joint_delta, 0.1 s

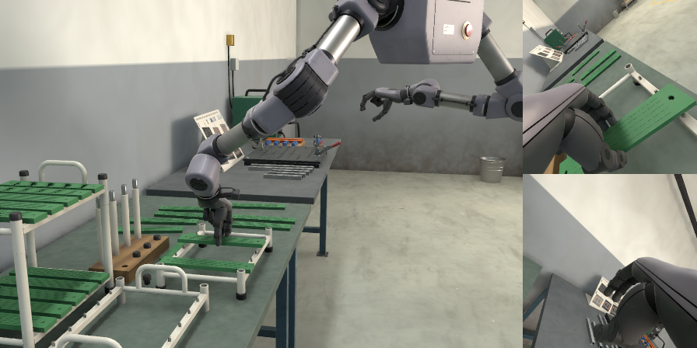R joints -36 26 136 9 -22 9, 394 -282 350, 62 11 -78, 74 24 63, 43, tips 15 18 124, 23 76 125, 5 76 125, -11 40 66, -27 38 59. L joints -25 53 83 101 -49 -88, 263 502 85, 2 0 -100, -58 81 -1, 37, tips 15 -17 124, 22 -68 126, 5 -68 125, -12 -43 56, -28 -40 51. Torso joints 679. Base. Camera -844 1331 556, 73 -64 -21, -66 -75 0

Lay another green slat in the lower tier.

R500499500498500501501t500500500i500501500m500500500r500500500l500500501 L489530417604481391485t502477495i499511497m500511496r500501500l500500500 B500500500
